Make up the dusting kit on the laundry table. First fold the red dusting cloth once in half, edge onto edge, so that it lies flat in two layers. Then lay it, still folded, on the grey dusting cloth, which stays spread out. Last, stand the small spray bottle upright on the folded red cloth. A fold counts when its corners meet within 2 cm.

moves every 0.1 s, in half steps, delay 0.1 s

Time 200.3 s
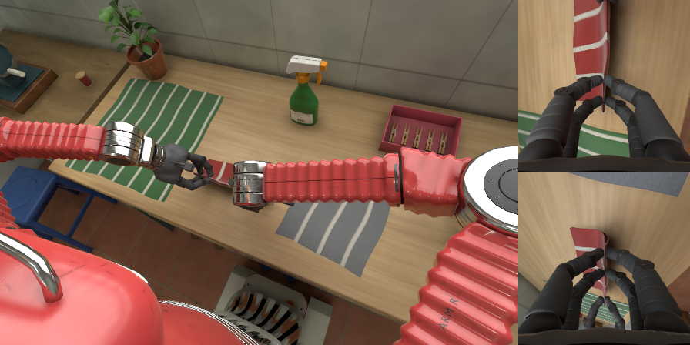C562 R475660318482592535465527410000t518494648i518510648m482509648r482493648e561583275 L440660332537592513465527410000t519507649i518491649m482493648r482509648e338589319

hold
hold
hold
hold
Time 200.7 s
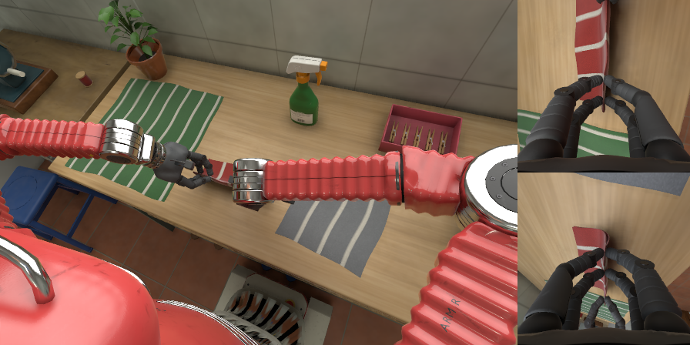C562 R474660318482592535465527410000t518494648i518510648m482509648r482493648e561584275 L440660332536592513465527410000t519507649i518491649m482493648r482509648e338589319

hold
hold
hold
hold
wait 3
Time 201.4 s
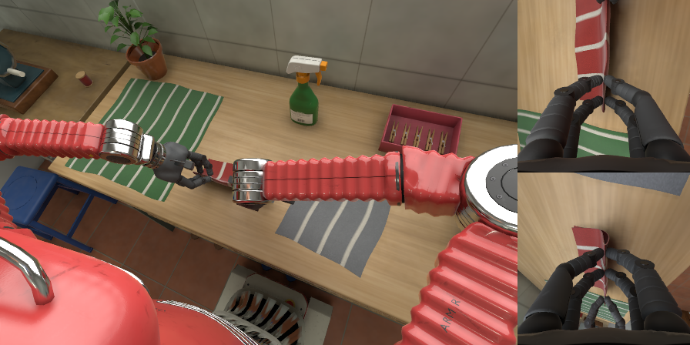C562 R474660318482592535465527410000t518494648i518510648m482509648r482493648e561584275 L440660332536592513465527410000t519507649i518491649m482493648r482509648e338589319

hold
hold
hold
hold
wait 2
